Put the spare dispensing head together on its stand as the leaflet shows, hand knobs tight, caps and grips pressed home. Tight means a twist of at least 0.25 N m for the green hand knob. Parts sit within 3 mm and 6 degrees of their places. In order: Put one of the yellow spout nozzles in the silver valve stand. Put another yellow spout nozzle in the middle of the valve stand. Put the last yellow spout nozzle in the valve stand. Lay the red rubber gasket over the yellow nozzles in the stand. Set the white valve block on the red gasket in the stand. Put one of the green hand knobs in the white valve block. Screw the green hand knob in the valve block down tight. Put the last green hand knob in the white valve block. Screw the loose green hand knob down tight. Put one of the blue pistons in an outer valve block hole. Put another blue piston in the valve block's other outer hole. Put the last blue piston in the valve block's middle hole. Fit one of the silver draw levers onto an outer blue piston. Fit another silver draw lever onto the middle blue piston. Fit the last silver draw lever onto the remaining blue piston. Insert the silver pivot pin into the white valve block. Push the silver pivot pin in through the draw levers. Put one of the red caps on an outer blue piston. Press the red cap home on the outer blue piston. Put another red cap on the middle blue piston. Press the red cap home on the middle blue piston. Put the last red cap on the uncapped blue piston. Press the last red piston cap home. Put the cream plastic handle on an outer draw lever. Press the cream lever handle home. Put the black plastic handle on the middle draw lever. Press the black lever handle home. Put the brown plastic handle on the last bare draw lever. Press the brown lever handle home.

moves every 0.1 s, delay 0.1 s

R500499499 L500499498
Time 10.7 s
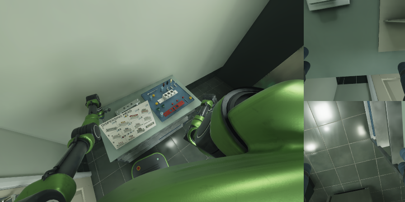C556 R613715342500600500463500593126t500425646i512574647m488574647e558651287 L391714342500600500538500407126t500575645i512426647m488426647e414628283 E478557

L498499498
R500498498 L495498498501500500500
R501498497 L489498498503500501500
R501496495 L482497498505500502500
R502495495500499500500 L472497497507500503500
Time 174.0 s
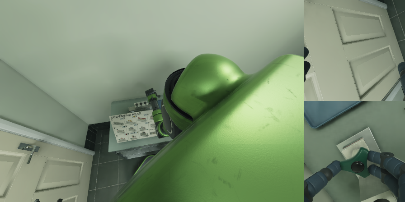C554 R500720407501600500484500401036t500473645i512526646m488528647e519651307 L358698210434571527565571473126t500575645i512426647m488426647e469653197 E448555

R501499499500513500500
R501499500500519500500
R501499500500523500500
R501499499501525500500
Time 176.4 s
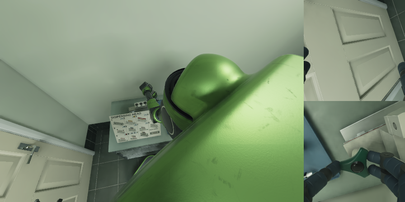C554 R501720406500600501401500516036t500473645i512525646m488527646e510641330 L358698210434571527565571473126t500575645i512426647m488426647e469653197 E448555

R500499498500526500500
R500499498500526500500
R500498498500525500500
R499498498500524501500
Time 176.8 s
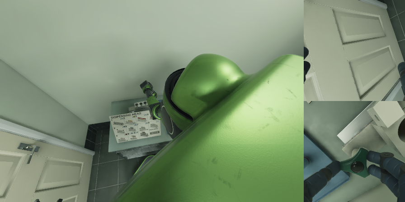C554 R501720406501600501410500543036t500473645i512525646m488527646e509638335 L358698210434571527565571473126t500575645i512426647m488426647e469653197 E448555

R499498498500520501500
R499499498500515500500
hold
hold
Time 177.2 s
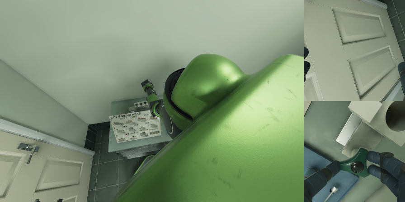C554 R501720405501600501421500562036t500473645i512525646m488527646e509636337 L358698210434571527565571473126t500575645i512426647m488426647e469653197 E448555

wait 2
Rt500512497i500492498m500491498
Rt500504499i500497499m500497499
Rt500499500i500501500m500501500
Rt500498500i500502500m500502500
Rt500497500i500503500m500503500
R500499499t500496500i500504500m500504500
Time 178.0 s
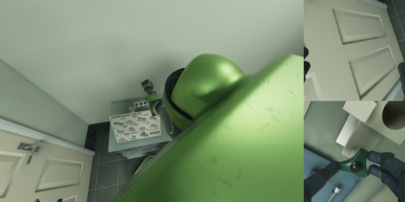C554 R501720405501600500422500563041t500470645i512527646m488529646e509636338 L358698210434571527565571473126t500575645i512426647m488426647e469653197 E448555

Rt500493500i500508500m500506500
Rt500495500
hold
Rm500502500
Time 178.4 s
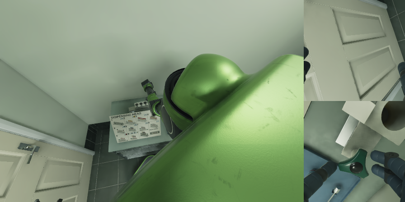C554 R501720406501600500422500563053t500464645i512534646m488534646e509636338 L358698210434571527565571473126t500575645i512426647m488426647e469653197 E448555

R501498499
R501494498
R501489498
R501486498
R500485498500499501500
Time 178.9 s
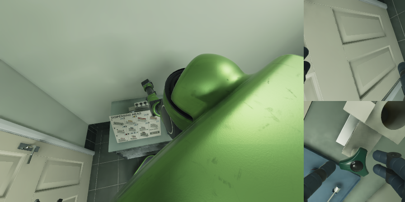C554 R501718405501600501422500563054t500464645i512535646m488535646e510637336 L358698210434571527565571473126t500575645i512426647m488426647e469653197 E448555

R500488499500494500500
R500490499499488500500
R501493500500481500500
R501496500500478500500
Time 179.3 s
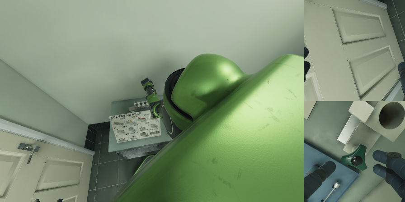C554 R501715405500600500418500557054t500464645i512535646m488535646e510638334 L358698210434571527565571473126t500575645i512426647m488426647e469653197 E448555

R501499499500476500500
R501500499500476500500
R501499500500476500500
R501499499500476500500
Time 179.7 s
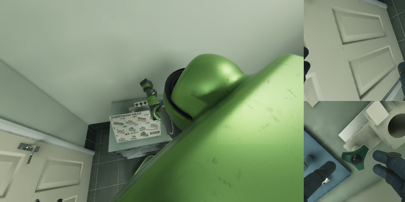C554 R501714406500600500406500533054t500464645i512535646m488535646e510641330 L358698210434571527565571473126t500575645i512426647m488426647e469653197 E448555

R500499500500476499500
R499499500500476499500
R500500500500476500500
R501500500501476500500
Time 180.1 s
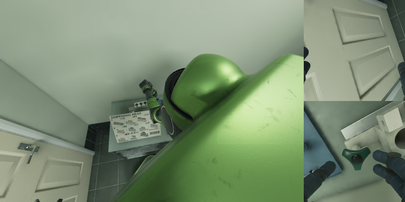C554 R501714406501600499400501506054t500464645i512535646m488535646e510643326 L358698210434571527565571473126t500575645i512426647m488426647e469653197 E448555

R501500499501476500500
R501499499501476500500
R500499500500476500500
R500500500500476500500
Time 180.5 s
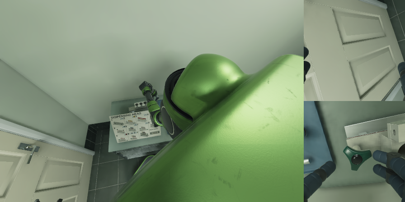C554 R501714406501600500402501479054t500464645i512535646m488535646e512645321 L358698210434571527565571473126t500575645i512426647m488426647e469653197 E448555

R499500501500476500500
R500500500500476500500
R500499500501476500500
R501499500501476500500
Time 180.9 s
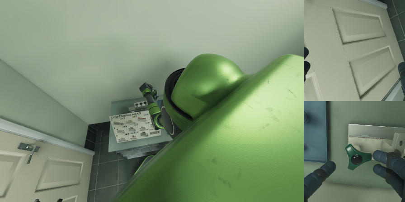C554 R501714407501600500412500453054t500464645i512535646m488535646e513647317 L358698210434571527565571473126t500575645i512426647m488426647e469653197 E448555

R501499500501476500500
R501499500500476500500
R500499500500476500500
R500499500500476500500
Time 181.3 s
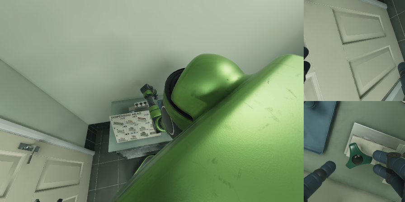C554 R501714407501600500428501431054t500464645i512535646m488535646e515649313 L358698210434571527565571473126t500575645i512426647m488426647e469653197 E448555

R499499499500476500500
R499499499500476500500
R499499500501476500500
R499499500501476500500
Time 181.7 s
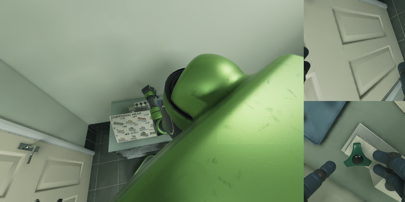C554 R500714407501600500449500414054t500464645i512535646m488535646e517650310 L358698210434571527565571473126t500575645i512426647m488426647e469653197 E448555

R500500500501476500500
R500501500500476501500
R500504500500480501500
R499507500500485501500
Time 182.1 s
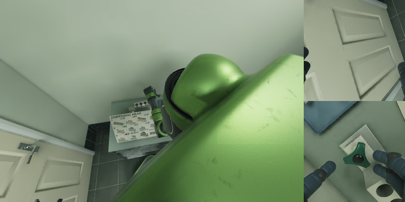C554 R500715408501600500474501403054t500464645i512535646m488535646e518651308 L358698210434571527565571473126t500575645i512426647m488426647e469653197 E448555

R500509499
R500510499500496500500
R501511499
R501510499
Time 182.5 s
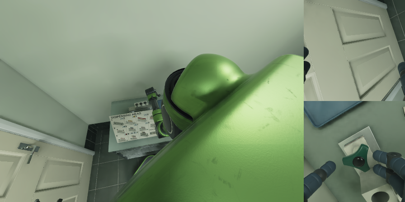C554 R500718408501600500484500401054t500464645i512535646m488535646e518651307 L358698210434571527565571473126t500575645i512426647m488426647e469653197 E448555

hold
R501503499
hold
Rt500504500i500496500m500496500
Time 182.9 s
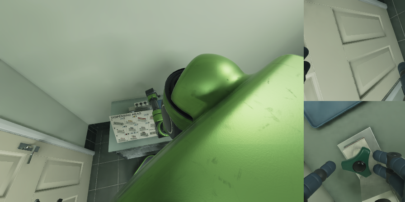C554 R500720408501600500484500401054t500464645i512535646m488535646e519651308 L358698210434571527565571473126t500575645i512426647m488426647e469653197 E448555

Rm500495500
Rt500505500i500495500
Rt500504500i500496500m500495500
Rt500504500i500495500m500499500
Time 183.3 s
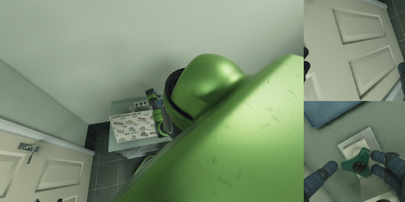C554 R500720408501600500484500401046t500468645i512531646m488531646e519651308 L358698210434571527565571473126t500575645i512426647m488426647e469653197 E448555

Rt500504500m500501500
Rt500504500i500496500m500501500
Rt500504500i500501500
Rt500504500
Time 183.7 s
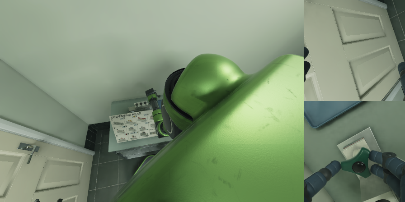C554 R500720408501600500484500401040t500473645i512529647m488532647e519651308 L358698210434571527565571473126t500575645i512426647m488426647e469653197 E448555

Rt500502500i500497500m500498500
Rt500507498i500491498m500493499
Rt500512496i500486497m500488498
Rt500513495m500488497
Rt500514496i500486497m500488498
Rt500514496
hold
Rm500488497
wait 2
R500499499500502500500
R501499499501506500500
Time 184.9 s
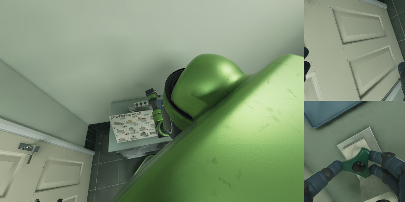C554 R500720408501600500484500401037t500474645i512527646m488529647e519651308 L358698210434571527565571473126t500575645i512426647m488426647e469653197 E448555

R501498499501512500500
R501498499501518500500
R501498499500522500500
R502498499500524500500
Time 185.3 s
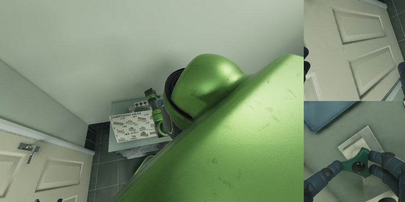C554 R500720408500600500468501405037t500474645i512527646m488529646e518650309 L358698210434571527565571473126t500575645i512426647m488426647e469653197 E448555

R502497499500524500500
R501497498500524500500
R501498498500524500500
R501498498501524500500
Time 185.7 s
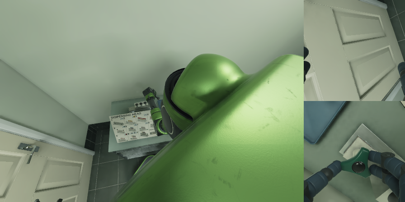C554 R501720407500600500443500418037t500474645i512527647m488529646e516649311 L358698210434571527565571473126t500575645i512426647m488426647e469653197 E448555

R501498498501524500500
R500498498500524500500
R500498498500524500500
R500498498500524500500
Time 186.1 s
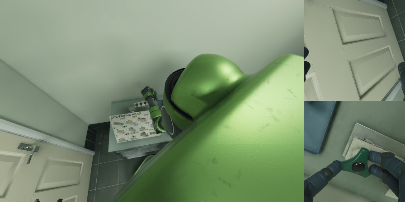C554 R501720407500600500423500436037t500474645i512526647m488529646e514648315 L358698210434571527565571473126t500575645i512426647m488426647e469653197 E448555

R500498498500524500500
R500498498500524500500
R500498498500519500500
R500498498500514500500
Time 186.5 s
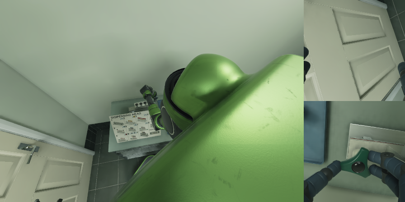C554 R501720407500600501409501458037t500474645i512526647m488529646e512646319 L358698210434571527565571473126t500575645i512426647m488426647e469653197 E448555

hold
hold
hold
hold
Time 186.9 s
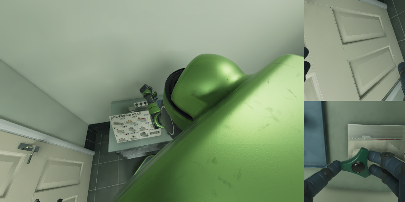C554 R501720407501600501407501464037t500474645i512526647m488529646e512646320 L358698210434571527565571473126t500575645i512426647m488426647e469653197 E448555

R499498499500503500500
R499498498500506500500
R500498498500512500500
R500499498500517500500
R500498498500522500500
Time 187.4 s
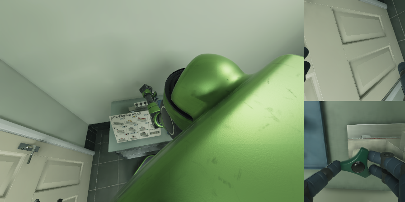C554 R501720407501600500404501472037t500474645i512526647m488529646e511645322 L358698210434571527565571473126t500575645i512426647m488426647e469653197 E448555

R499498498500524500500
R499498498500524501500
R499498497500524501500
R499498498500524501500i500489497m500490498
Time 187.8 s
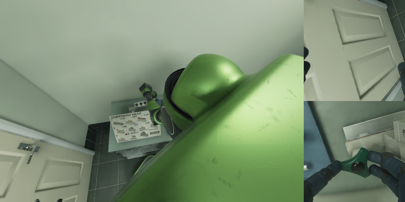C554 R501720406501600500400501498037t500473645i512526646m488528646e510643327 L358698210434571527565571473126t500575645i512426647m488426647e469653197 E448555

R499498498500524500500
R499498498500524500500
R499498498500524500500
R499498498500524501500
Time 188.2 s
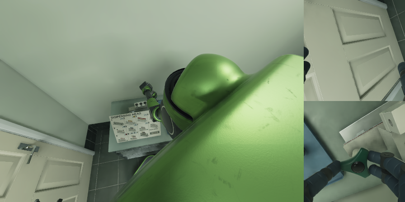C554 R501720406501600501403501525037t500473645i512526646m488528646e509640331 L358698210434571527565571473126t500575645i512426647m488426647e469653197 E448555

R499498498500524501500
R499497498500524501500
R498497498500523501500
R498497498500519501500
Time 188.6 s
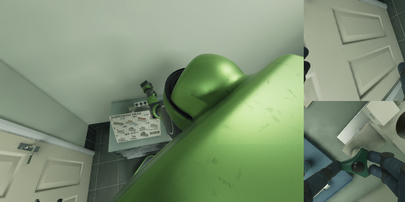C554 R501720405501600501413501550037t500473645i512526647m488528647e509637336 L358698210434571527565571473126t500575645i512426647m488426647e469653197 E448555

R498497499500514501500
hold
hold
hold
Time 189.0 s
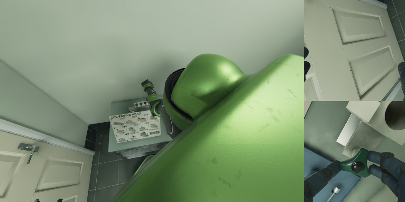C554 R501720405501600500422501563037t500473645i512526647m488528647e509636337 L358698210434571527565571473126t500575645i512426647m488426647e469653197 E448555

hold
Rt500512497i500491498m500493498
Rt500504499i500497499m500498499
Rt500499500i500501500m500501500
Rt500498500i500502500m500502500
Rt500497500i500503500m500503500
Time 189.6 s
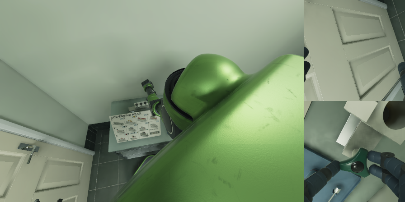C554 R501720405501600500422500563041t500470646i512527647m488529646e509636337 L358698210434571527565571473126t500575645i512426647m488426647e469653197 E448555

Rt500497500i500505500m500505500
Rt500493500i500508500m500506500
Rt500493500m500504500
Rt500496500i500504500
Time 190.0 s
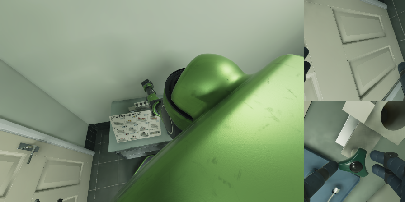C554 R501720406500600500422500563053t500464646i512534647m488535646e509636338 L358698210434571527565571473126t500575645i512426647m488426647e469653197 E448555

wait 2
R501495498
R501491499
R501488499
R500487499
